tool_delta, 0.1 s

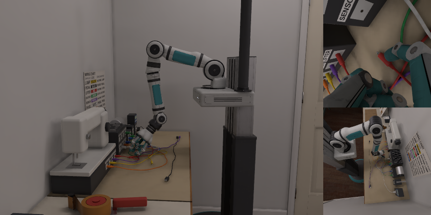R -168 516 1631, -63 75 -22, 76 54 -36, 39, tips 0 26 110, 30 -10 144, -16 -18 78, -19 26 144, -27 -9 146. Base. Camera 561, 0 15 99, 100 0 0

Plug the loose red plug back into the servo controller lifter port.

R508511514500500500495t500502496i490503496m502500509r506492496l500500500 B500500500
